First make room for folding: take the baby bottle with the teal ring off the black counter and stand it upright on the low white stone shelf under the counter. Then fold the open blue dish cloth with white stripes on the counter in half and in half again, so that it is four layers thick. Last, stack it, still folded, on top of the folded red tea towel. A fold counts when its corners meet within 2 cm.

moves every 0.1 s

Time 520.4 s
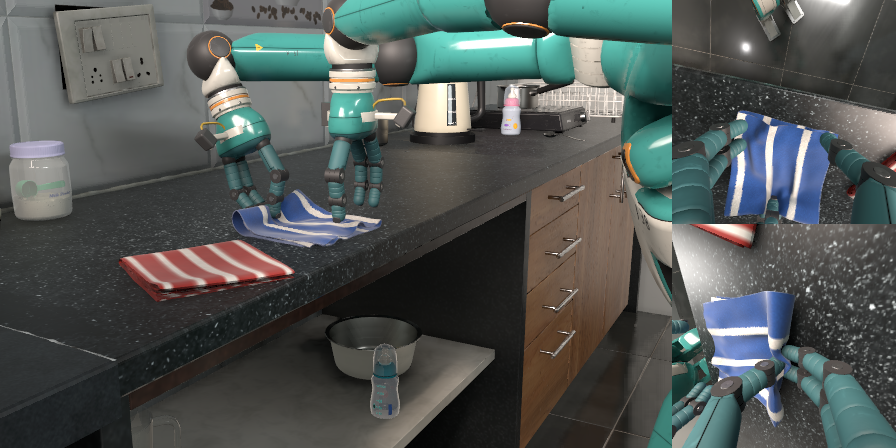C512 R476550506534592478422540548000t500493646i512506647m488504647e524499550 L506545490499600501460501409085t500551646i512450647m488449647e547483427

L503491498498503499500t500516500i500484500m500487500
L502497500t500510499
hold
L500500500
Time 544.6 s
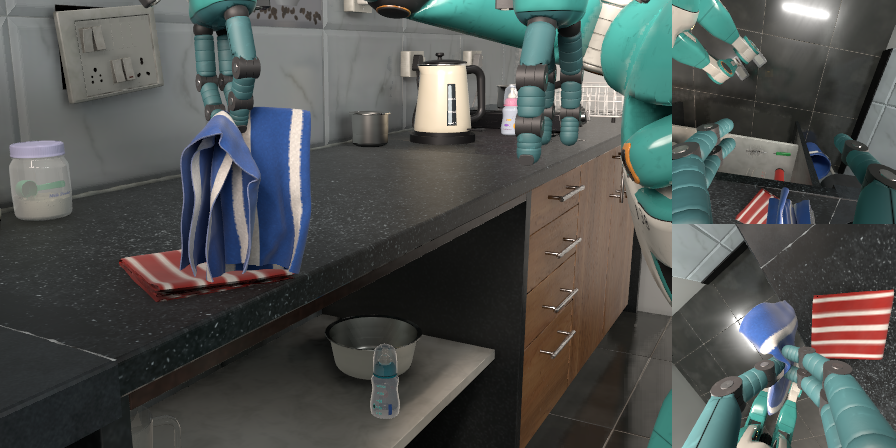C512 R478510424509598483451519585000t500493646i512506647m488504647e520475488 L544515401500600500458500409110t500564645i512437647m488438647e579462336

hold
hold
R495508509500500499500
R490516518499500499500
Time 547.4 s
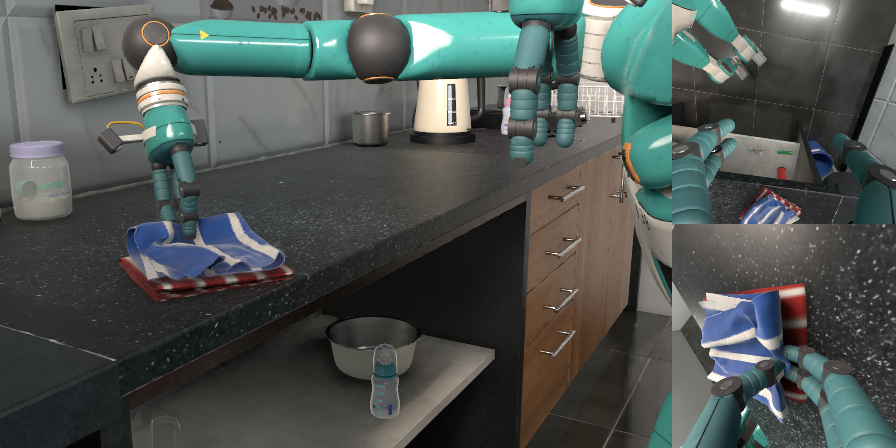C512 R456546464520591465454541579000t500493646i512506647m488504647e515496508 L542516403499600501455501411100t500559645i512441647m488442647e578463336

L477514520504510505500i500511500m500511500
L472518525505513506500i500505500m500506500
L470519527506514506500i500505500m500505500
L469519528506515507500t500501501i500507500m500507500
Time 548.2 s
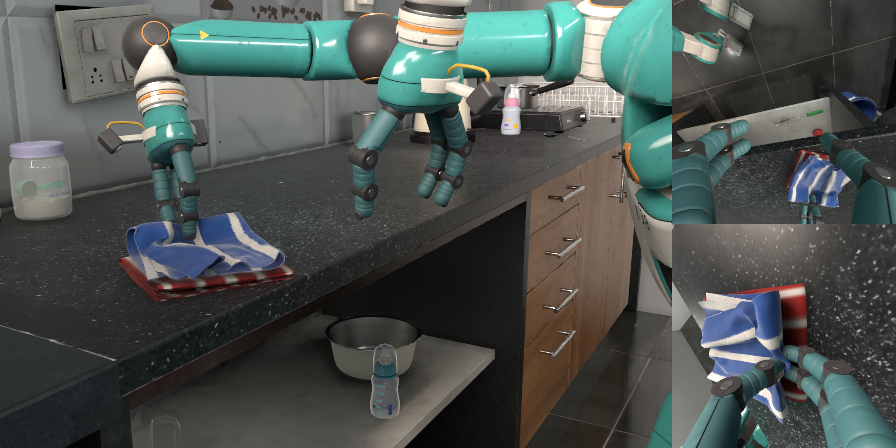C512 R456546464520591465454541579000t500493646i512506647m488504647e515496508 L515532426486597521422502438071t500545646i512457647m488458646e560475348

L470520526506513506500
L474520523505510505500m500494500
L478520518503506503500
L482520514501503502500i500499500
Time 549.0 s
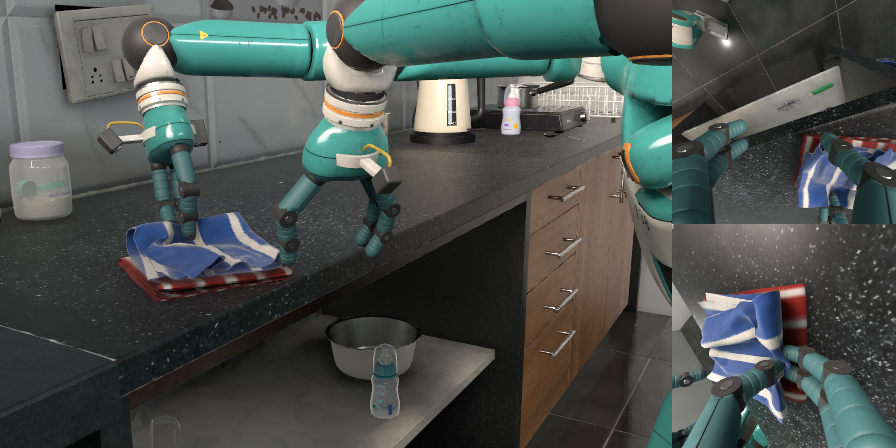C512 R456546464521591465454541579000t500493646i512506647m488504647e515496508 L498548440483594530413500450080t500549646i512452647m488452647e550489361

L499501500
hold
hold
L498501504
L496501509
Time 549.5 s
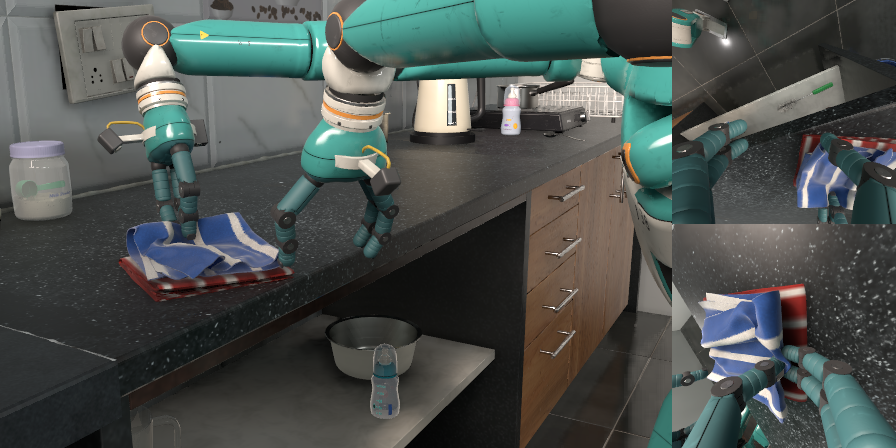C512 R456546464520591465454541579000t500493646i512506647m488504647e515496508 L498548440483594530413500450080t500549646i512452647m488452647e550489361

L496501511
L496500510
L496500509
L496500509
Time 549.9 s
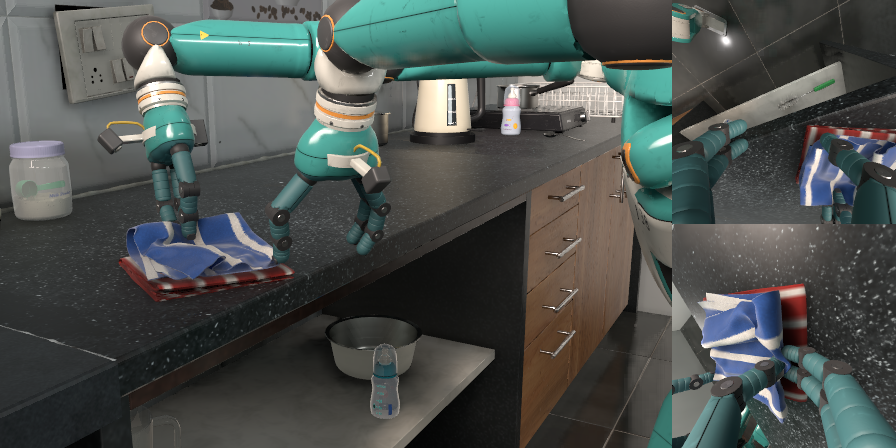C512 R456546464520591465454541579000t500493646i512506647m488504647e515496508 L496548445483594530413500450080t500549646i512452647m488452647e547489366

L497500509
L497500508
L498500505
hold
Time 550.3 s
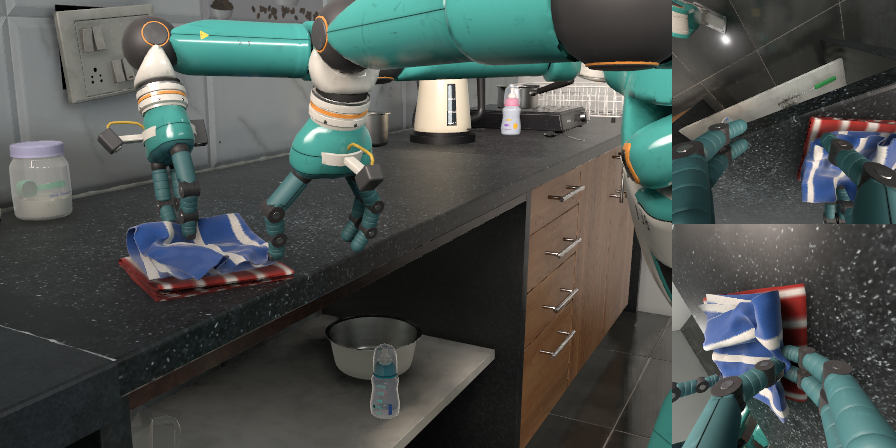C512 R456546464520591465454541579000t500493646i512506647m488504647e515496508 L495548448483594530413500450080t500549646i512452647m488452647e546490369

hold
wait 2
R499502502
R498503503
R498503503
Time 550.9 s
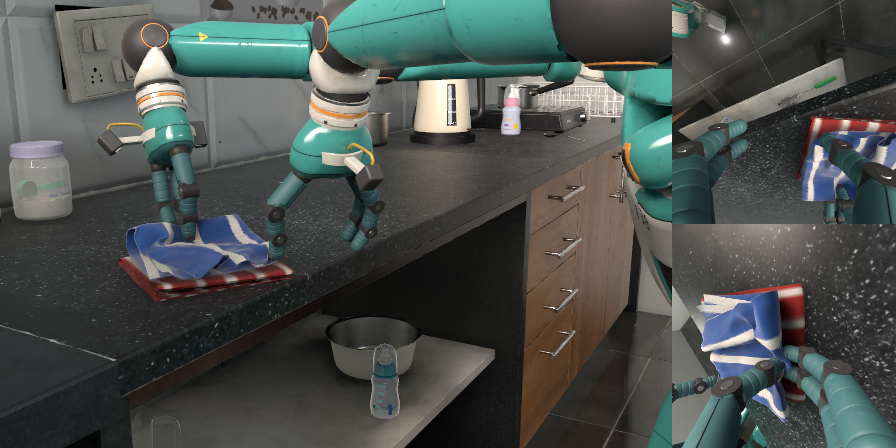C512 R455547464521591465454541579000t500493646i512506647m488504647e515496507 L495548448483594530413500450080t500549646i512452647m488452647e546490369

R498502503t500531479i500474485m500474485
Rt500521486i500483490m500484490
R499501501t500501496i500502497m500503497
Rt500485500i500514499m500516499
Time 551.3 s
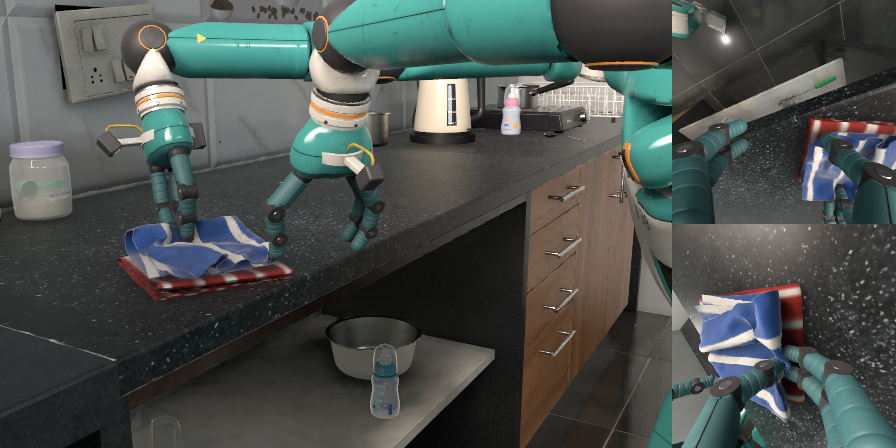C512 R455547465521591465454541579000t500493644i512507647m488505646e515496505 L495548448483594530413500450080t500549646i512452647m488452647e546490369

Rt500483501i500517500m500518500
Rt500483502i500517501m500517501
Rt500493500i500515501m500514501
R500503501t500499500i500513501m500512501
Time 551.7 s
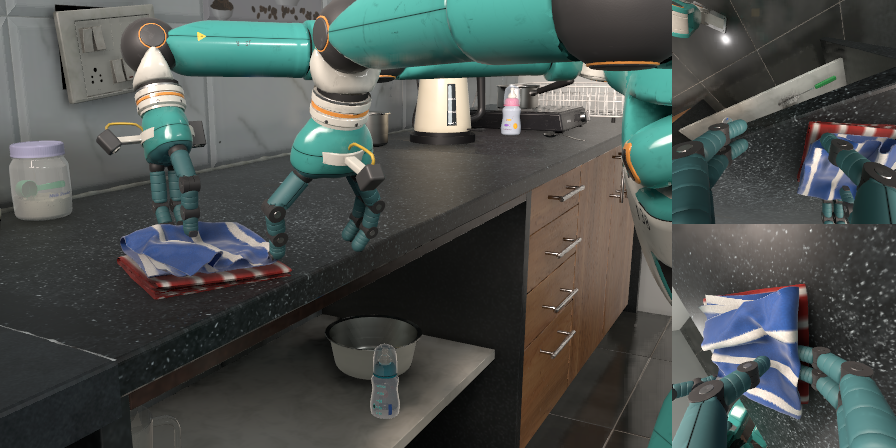C512 R455546465520591465454541579026t500476645i512519645m488519645e515496505 L495548448483594530413500450080t500549646i512452647m488452647e546490369

Ri500512502m500510502
Rm500509503
Ri500510503m500509503
hold
Ri500509503m500508503 L499500500
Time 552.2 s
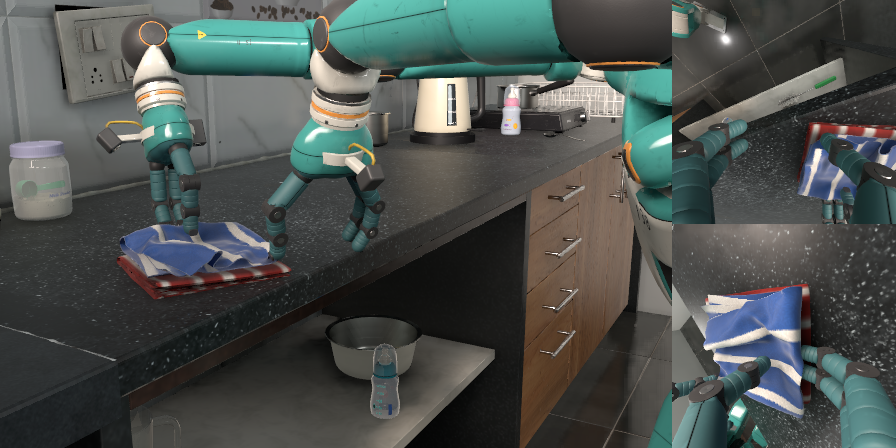C512 R455546464520591465454541579028t500477645i512523645m488522645e515496505 L495548448483594530413500450080t500549646i512452647m488452647e546490369

R499504502i500509504
R500496500502500501500m500508503
R502487498505500502500t500494500i500515503m500514503
R507479497506500503500t500492500i500515501m500511501
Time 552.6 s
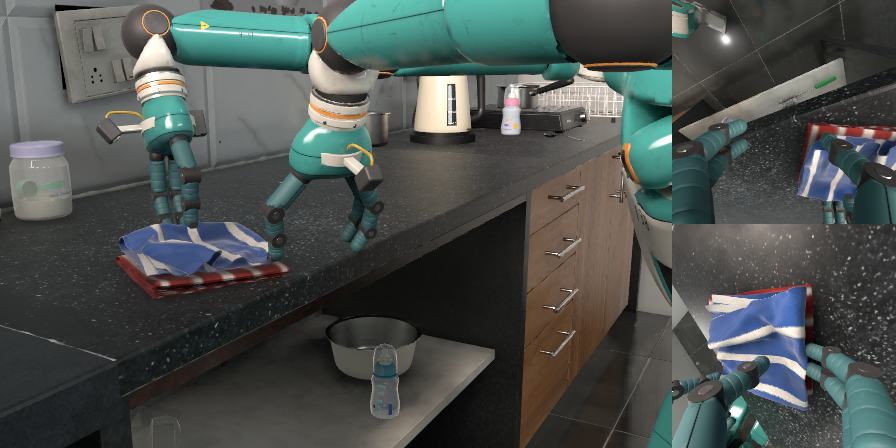C512 R455542464518593469453536581041t500474645i512533649m488532648e515494508 L495548448483594530413500450080t500549646i512452647m488452647e546490369

R513474495507500504500i500502499m500502499
R517477496507500504500i500495498m500497498
R517481496506500504500m500495498
R510489497i500496499m500497499
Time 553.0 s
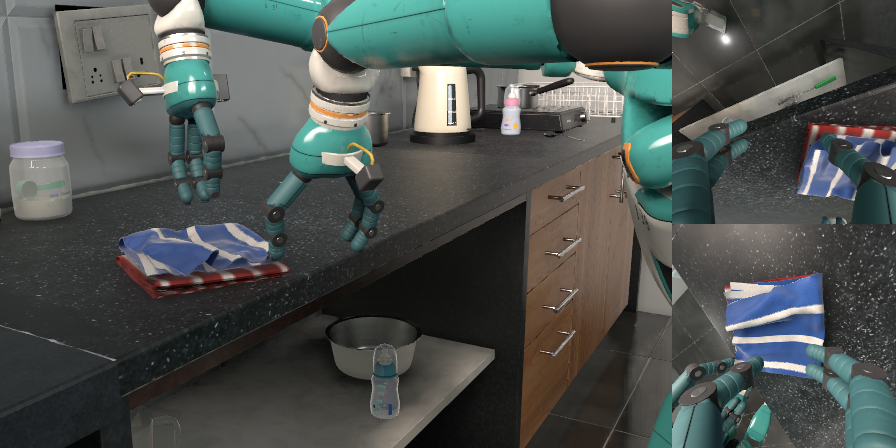C512 R462533463512597479451524584045t500469645i512532647m488531646e515490519 L495548448483594530413500450080t500549646i512452647m488452647e546490369

R503496499501500500500
Ri500499500
hold
R500500499500499500500t500495500i500504500m500504500
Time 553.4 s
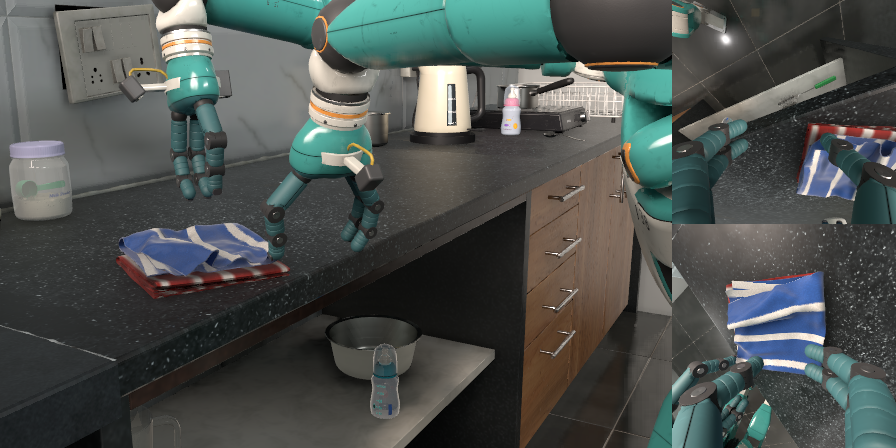C512 R463533463512597479451524584044t500469645i512531647m488530646e515489519 L495548448483594530413500450080t500549646i512452647m488452647e546490369

R498500496501495503500t500490500i500509500m500510500 L499500503
R496500493502490505500i500509500 L499500505
R495499490502487507500 L498500504
R494499488502486508500 L498499502
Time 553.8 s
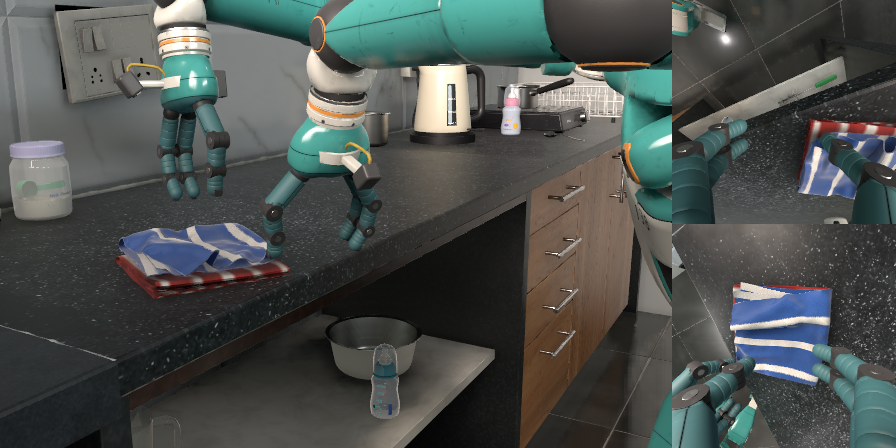C512 R461533460508598482439519577062t500460645i512539647m488539646e515488516 L494548449483594530413500450080t500549646i512452647m488452647e546490370

R494499488503484508500 L499496501501500500500
R494499488503484508500 L499493499502500501500
R494499488503484509500 L497492498502500501500
R494499488503485509500 L494492498502500501500
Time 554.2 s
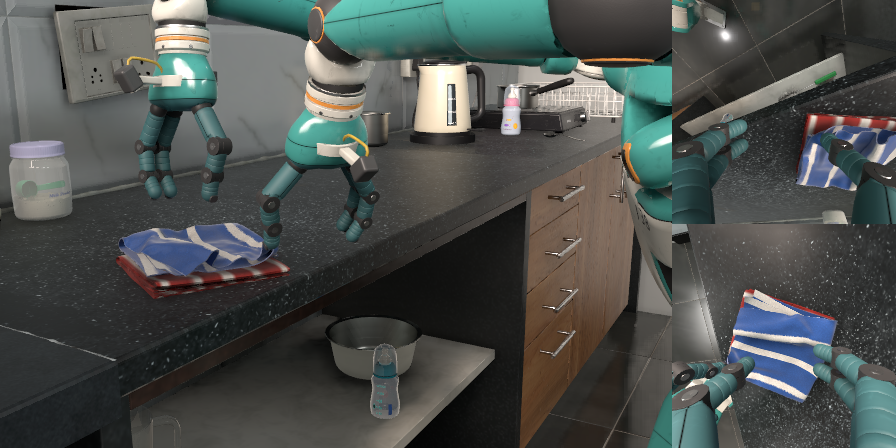C512 R458532455498599487421506561063t500459645i512540647m488540646e515487511 L493545449482593532413500450080t500549646i512452647m488452647e546489369

R494499488503485508500 L493496500502500501500
R494499488502484508500 L493500502502500501500
R494499488502484509500 L496504503502500501500
R494499488503485509500 L499505504502500501500
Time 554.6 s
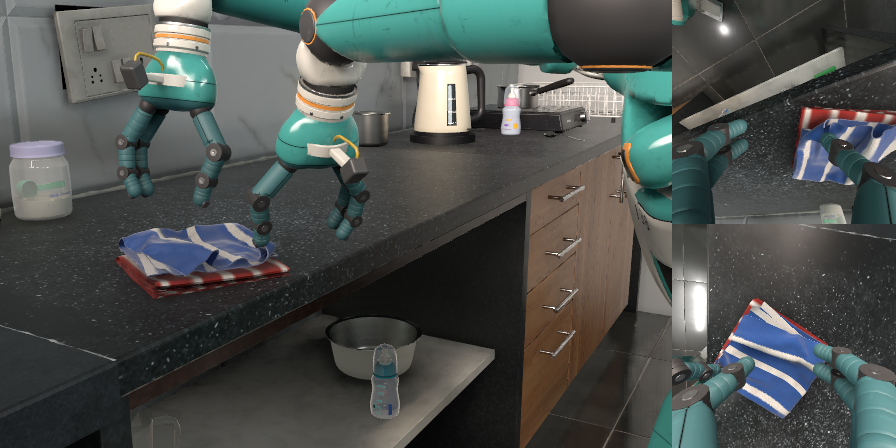C512 R455532449488599489409493540063t500459645i512540647m488540646e515486508 L491545450481592534413500450080t500549646i512452647m488452647e546490370

R495499488503485508500 L502505504502500501500
R495499488503484508500 L504505504502500501500e501499497
R494500489503484508500 L504504504e501498498
R495502488502486508500 L504502504
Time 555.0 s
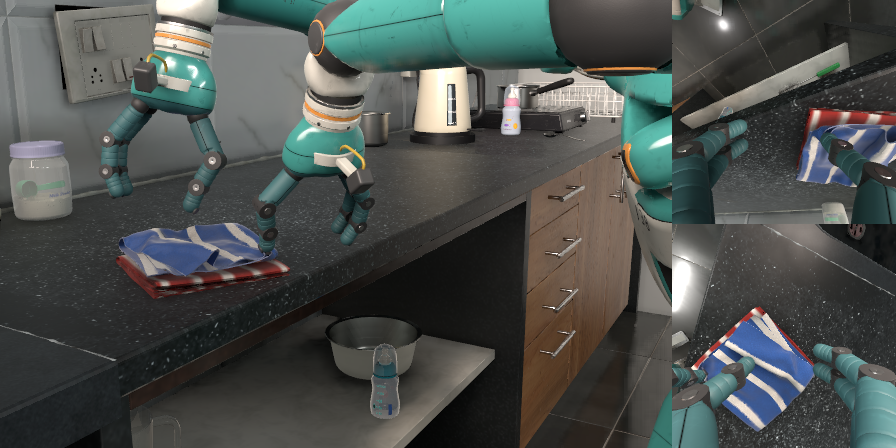C512 R452531444477597490403479514063t500459645i512540647m488540646e515486505 L492547452479591537413500450080t500549646i512452647m488452647e546490369

R497509487501489506500 L504502504
R500518486501493504500 L503503502
R501520486 L501503501
R502519488
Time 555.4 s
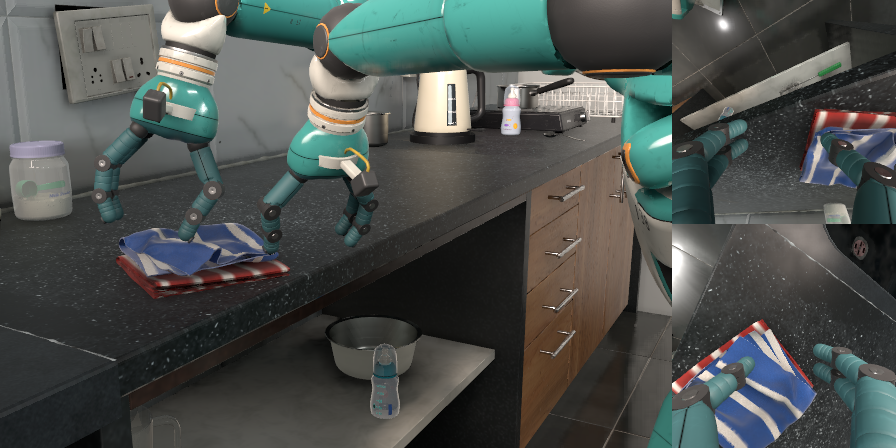C512 R452538437473596489404473505063t500459645i512540647m488540646e515489503 L493548453479591537413500450080t500549646i512452647m488452647e546491369

R502513494500500500500
hold
hold
hold
R500503500 L500501500
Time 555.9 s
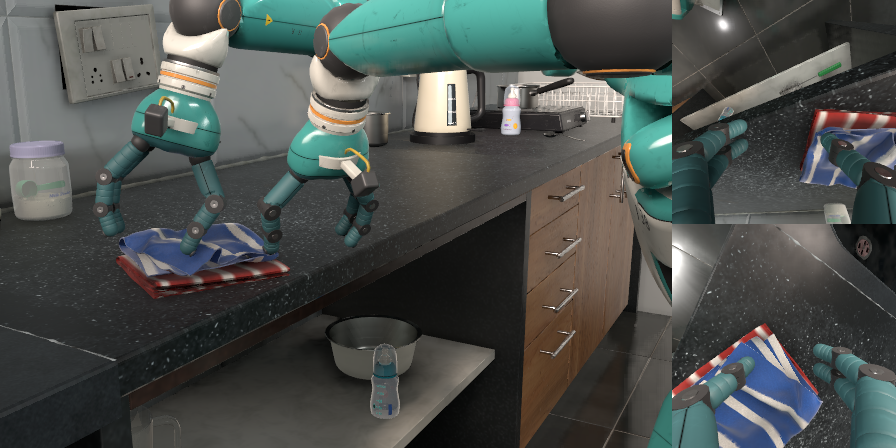C512 R453541436473596489404473505063t500459645i512540647m488540646e515491502 L493548453479591537413500450080t500549646i512452647m488452647e546491369

R500507500 L500502500
R501508500
R501507500
R500506501
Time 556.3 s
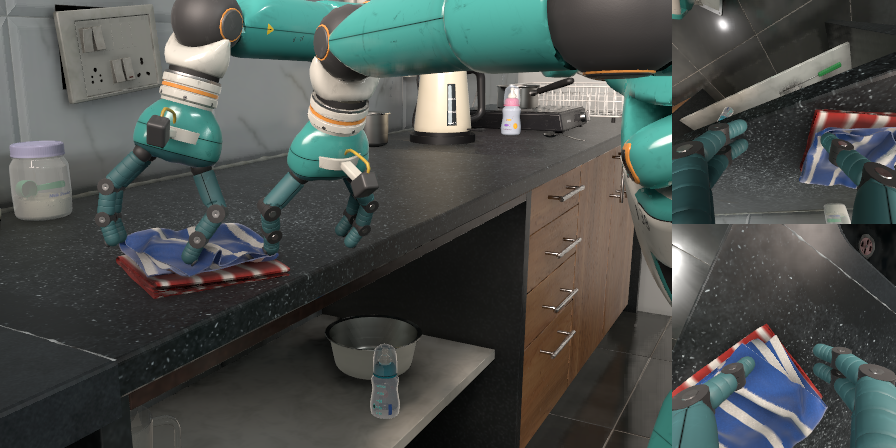C512 R453544436473596489404473505063t500459645i512540647m488540646e515492502 L493548453479591537413500450080t500549646i512452647m488452647e546491369

R500504501 Lt500499499
R499502500
R498501500
R496501500
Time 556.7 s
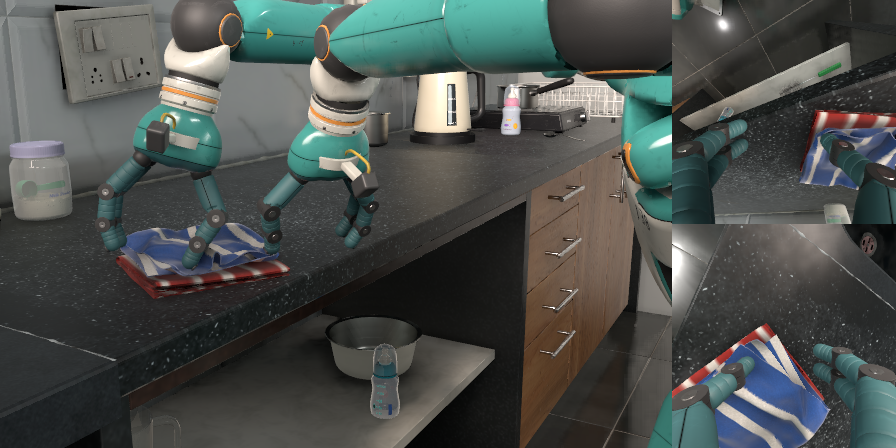C512 R453545437473596489404474505064t500459645i512540647m488540646e515493502 L493548453479591536413500450080t500549645i512452647m488452647e546491369

R495501500 L500501500t500500501
R494501499
R493501499
R493501499
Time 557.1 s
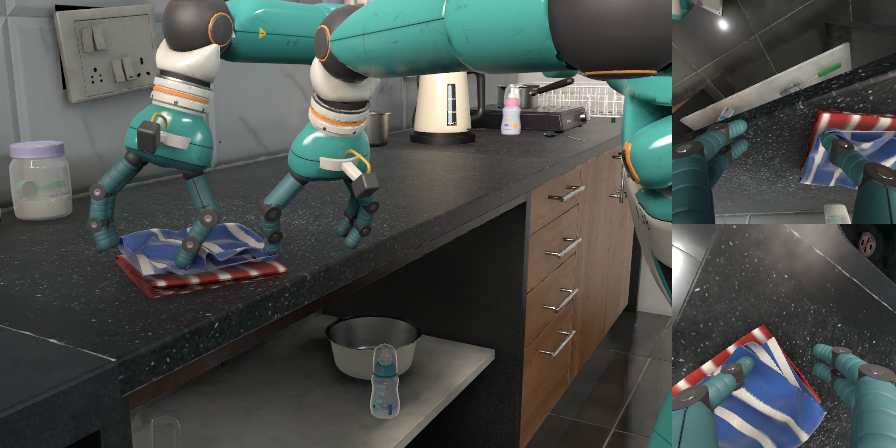C512 R451545436473596489404474505065t500458645i512540647m488540646e516493499 L493548453479591537413500450080t500549645i512452647m488452647e546491369

R493501500 L500501500500500500500
hold
hold
Rt500502501
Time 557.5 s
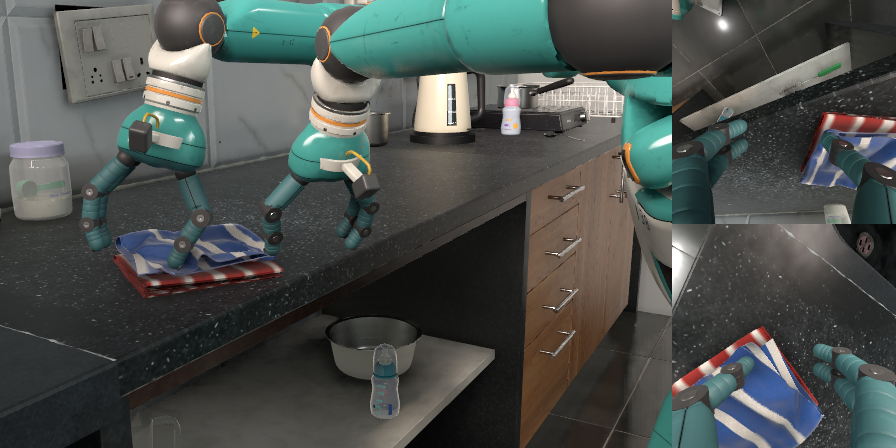C512 R449544436473596488404474505064t500458645i512540647m488540646e516493497 L493549453479591536413500450080t500549646i512452647m488452647e546491369

hold
hold
Rt500501500 L499497500
L499494500
L497493500
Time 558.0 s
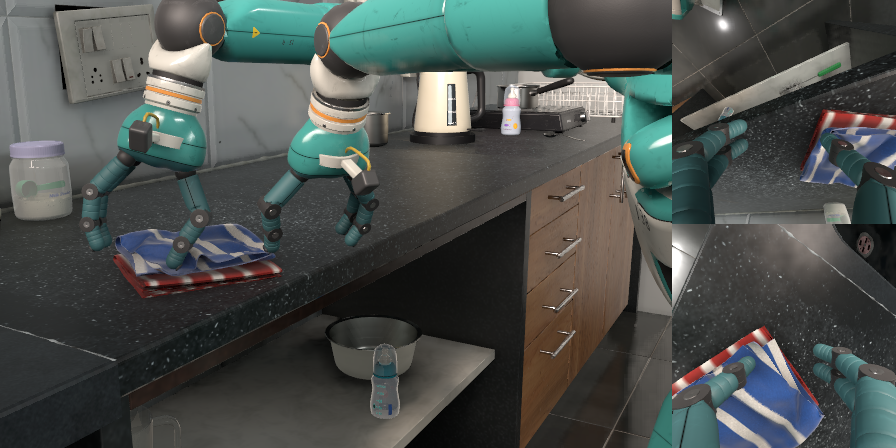C512 R449544436473596488404474505063t500460646i512540647m488540646e516493497 L493547453479591536413500450080t500549646i512452647m488452647e546490369

L496493500
L493495500
L491498499
Rt500499500
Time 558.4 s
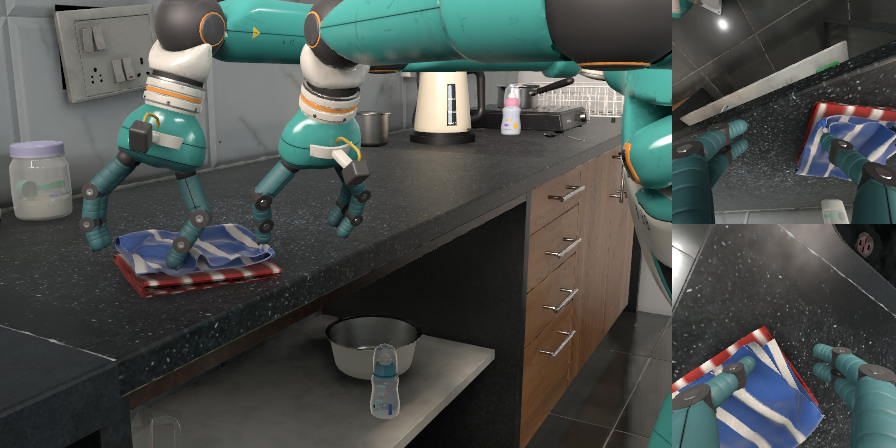C512 R449544436473596488404474505063t500460646i512540647m488540646e516493497 L490545453479591536413500450080t500549646i512452647m488452647e546490370

L498500500
hold
L500500500
hold
Rt500499499 L500504500
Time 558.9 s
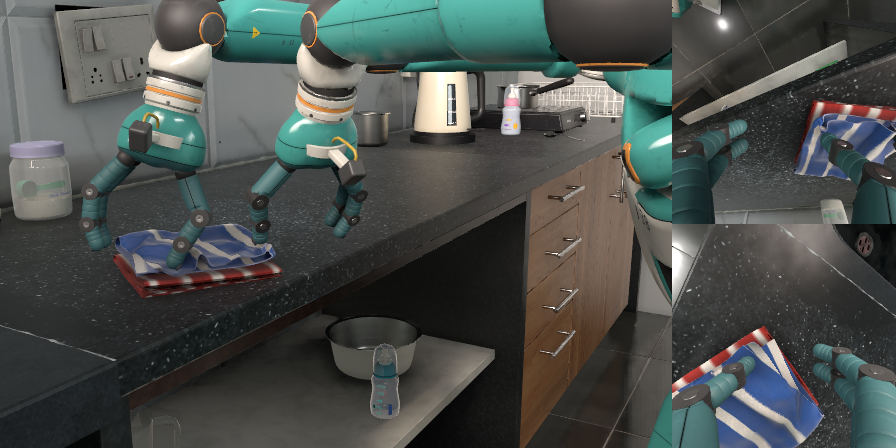C512 R449544436473596488404474505063t500459646i512540647m488540646e516493498 L490545453479591537413500450080t500549646i512452647m488452647e545490371

L500508500
L500508500
Rt500499500 L500506500
L500505500
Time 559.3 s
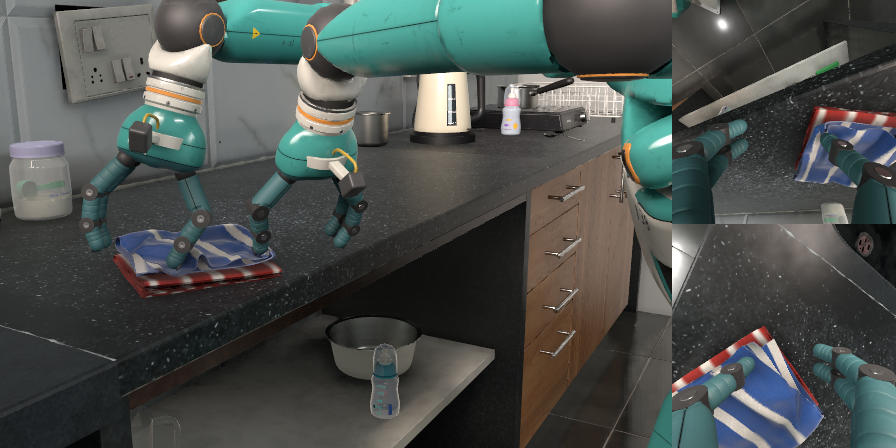C512 R449545436473596489404474505064t500459645i512540647m488540646e516493498 L490548452479591536413500450080t500549646i512452647m488452647e545491371

Rt500499501
R498501499 L500502500
hold
R497501498
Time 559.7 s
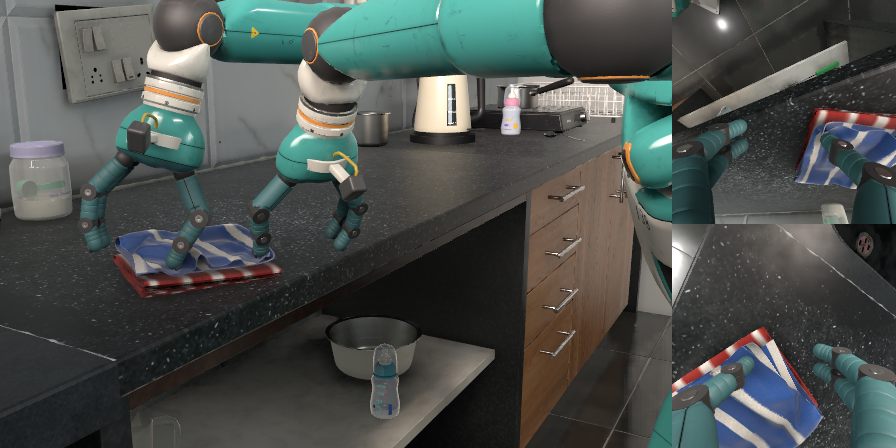C512 R448545436473596489404474505064t500458645i512540647m488540646e516493497 L490549453479591536413500450080t500549646i512452647m488452647e545492371

R495501498
R494501498
R494501498t500501500
R494501498
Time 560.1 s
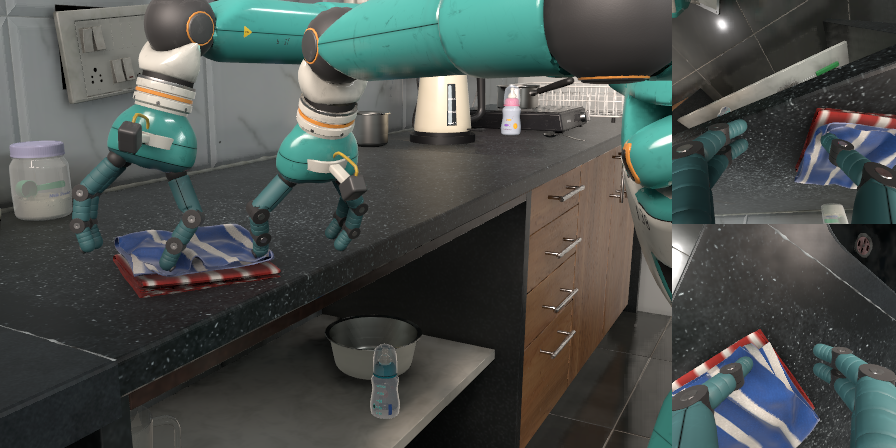C512 R446545435474596488404474505066t500457646i512540647m488540646e517493493 L490549452479591536413500450080t500549646i512452647m488452647e545492371

R494501498t500502500
hold
Rt500503500
hold
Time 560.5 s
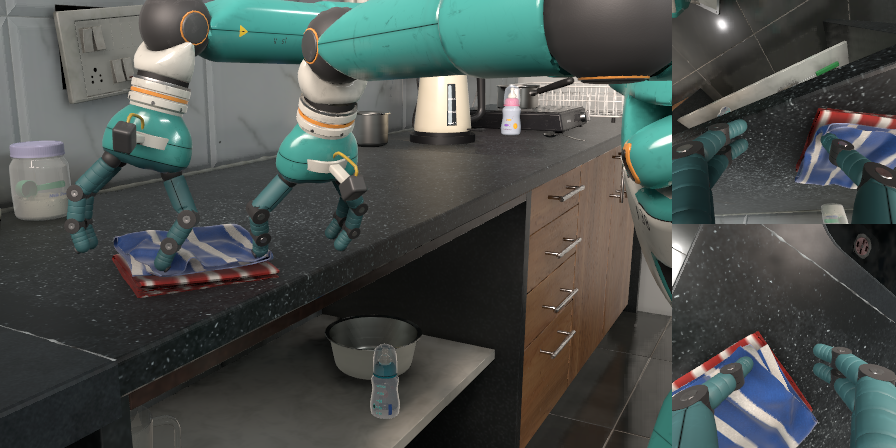C512 R446544435474596488404474505065t500458645i512540647m488540646e517493491 L490549452479591536413500450080t500549646i512452647m488452647e545492371

Rt500503500
Rt500503500
hold
hold
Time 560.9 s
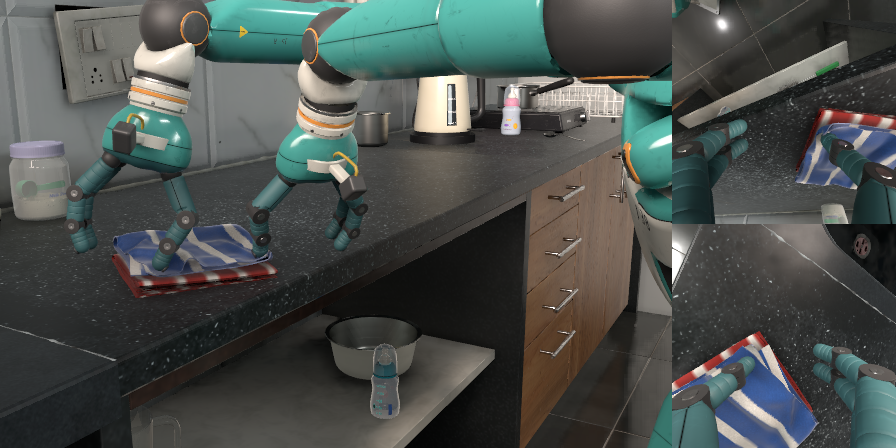C512 R446545435473596488404474505063t500459645i512540647m488540646e517493491 L490549452479591536413500450080t500549646i512452647m488452647e545492371

L499502500
L499503500
L500504500
hold
L500503500t500499500
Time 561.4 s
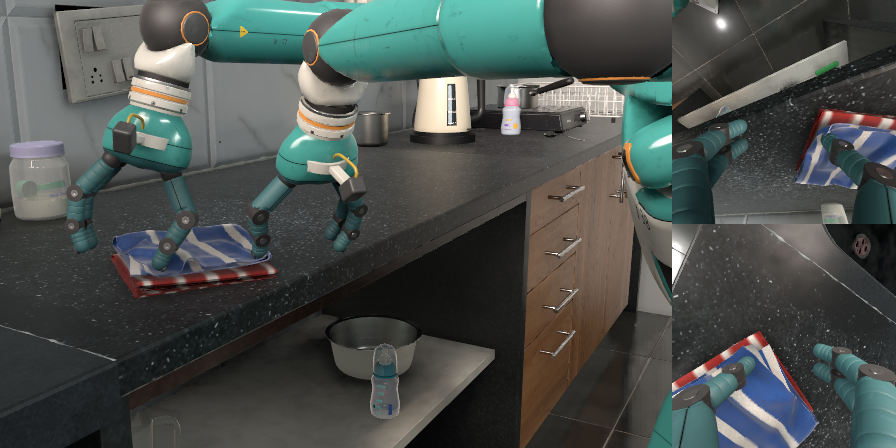C512 R446545435473596488404474505063t500460645i512540647m488540646e517493491 L490549452478591536413499450080t500549645i512452647m488452647e545492371

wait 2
Rt500501500 Lt500499500
hold
R498501500
R497501500t500500501
R495501501
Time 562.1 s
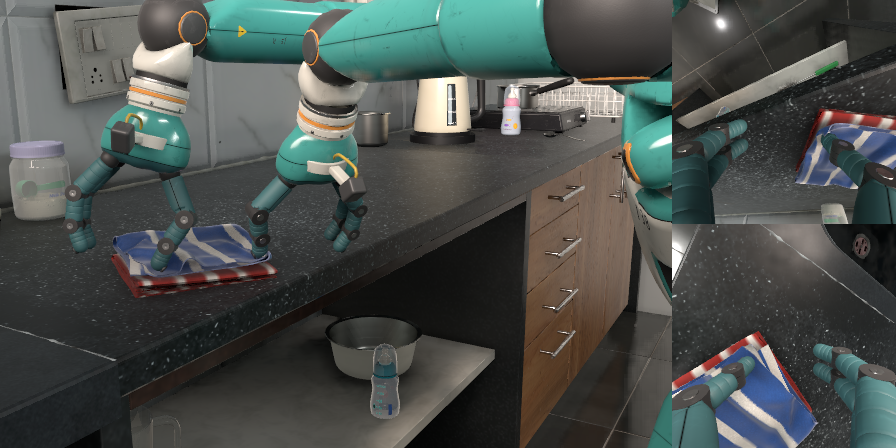C512 R445544435473596488404474505064t500458646i512540647m488540646e518493490 L490549452478591536413499450080t500549645i512452647m488452647e545492371

R494501501
R495501501
R495502502t500502500
R494502502t500502499
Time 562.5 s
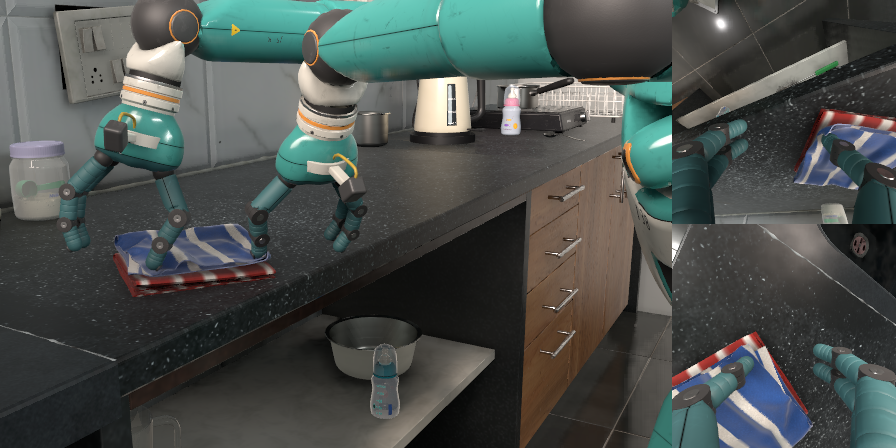C512 R443544436474596488404474505065t500458646i512540647m488540646e518492487 L490549452478591536413499450081t500550645i512452647m488452647e545492371

R494502501 Lt500498501
Rt500502499 Lt500497501
Rt500503500
hold
Rt500504500 Lt500497500
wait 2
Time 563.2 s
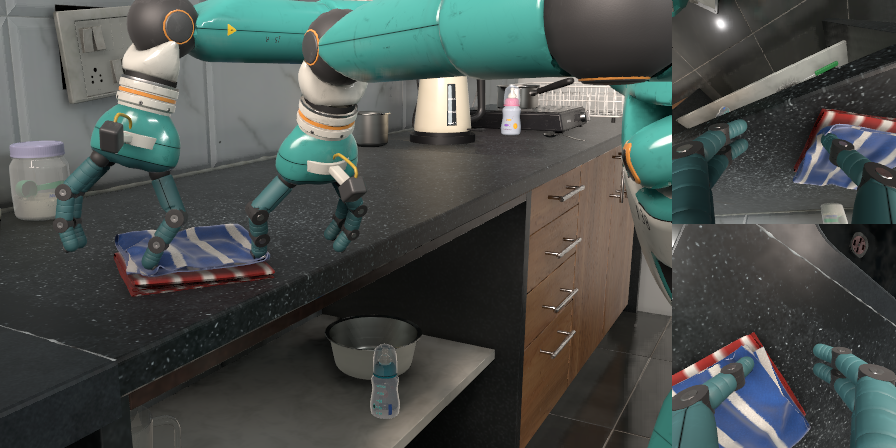C512 R442544436474596488404474505064t500459645i512540647m488540646e519492485 L490549452478591536413499450081t500550646i512452647m488452647e545492371

Lt500497500
hold
hold
Lt500497500
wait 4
R500499500
R501497500 Lt500497501
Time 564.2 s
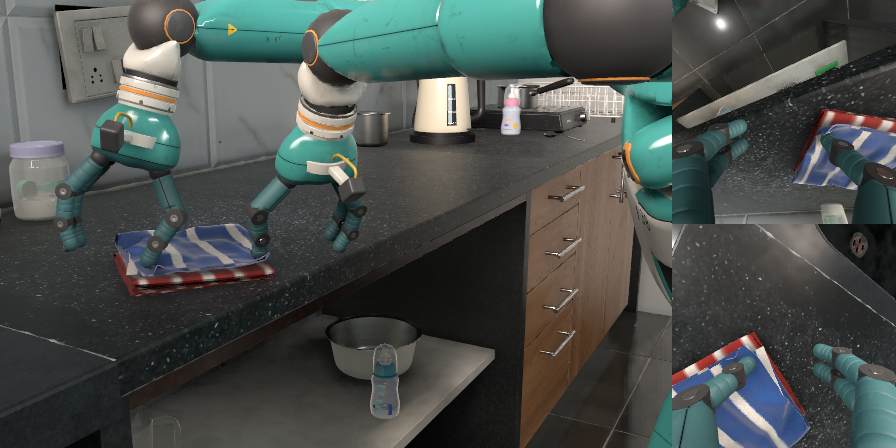C512 R442544436473596488404474505062t500461645i512540647m488540646e519492486 L490549452478591536413499450080t500549645i512452647m488452647e545492371

R500495500 L501500501
R499491501t500499500 L501498500
R497489508t500498500 L500494500
R495489518 L499490500
